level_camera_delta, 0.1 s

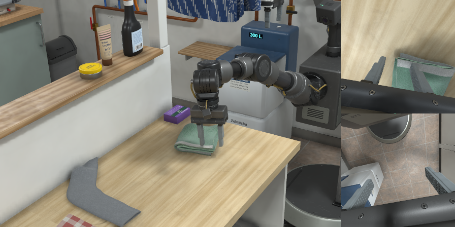R 425 672 2235, 0 100 0, -57 0 -82, 110. L 97 834 1465, 7 99 -8, -94 9 33, 53. Camera 879, -2 44 90, 100 4 0

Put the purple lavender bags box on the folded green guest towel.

R500500500 L489487500501502508513
